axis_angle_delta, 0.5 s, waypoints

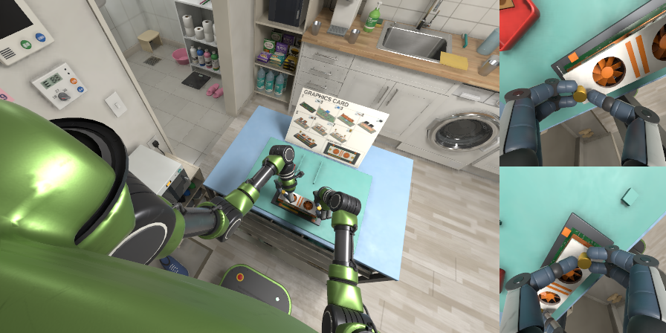R 519 -89 74, 0 -1 -100, -78 -63 1, 12, tips 0 -15 129, 12 14 130, -12 14 130. L 517 75 74, 0 0 -100, -60 -80 0, 12, tips 0 14 128, 12 -16 131, -12 -14 130. Base. Camera 96 31 948, 47 24 -85, 46 -89 0

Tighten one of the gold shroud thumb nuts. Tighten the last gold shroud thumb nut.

right position: -0.2 0.1 0.0; rotation: 0.00 0.00 1.00 70.6; gripper: 1.6; thumb: 0.0 -0.2 0.0; index: 0.0 0.2 0.0; middle: 0.0 0.2 -0.1
left position: 0.4 0.0 0.0; rotation: 0.00 0.00 1.00 70.8; gripper: 1.5; thumb: 0.0 0.1 0.0; index: 0.0 -0.1 0.0; middle: 0.0 -0.1 0.0
base: 0.0 0.0 0.0
